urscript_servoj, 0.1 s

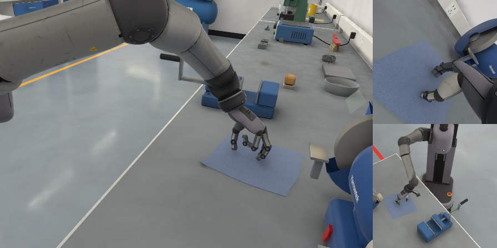R joints 119 25 34 81 87 62 -72, 606 -221 819, 0 1 -100, 57 -82 -1, 50, tips 13 8 105, 20 71 105, 5 70 105, -9 34 56. Torso joints 658. Camera 161 -702 1197, 44 78 -45, 89 -45 8
servoj([2.0850, 0.4362, 0.5919, 1.4222, 1.5132, 1.0892, -1.2550])
rq_move(98)
set_thumb([0.013, 0.008, 0.105])
set_index([0.020, 0.071, 0.105])
set_middle([0.005, 0.070, 0.105])
set_ring([-0.009, 0.034, 0.056])
set_torso([0.658])

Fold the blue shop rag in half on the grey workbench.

servoj([2.0717, 0.4321, 0.5892, 1.4180, 1.5068, 1.0810, -1.2456])
rq_move(97)
set_ring([-0.009, 0.033, 0.055])
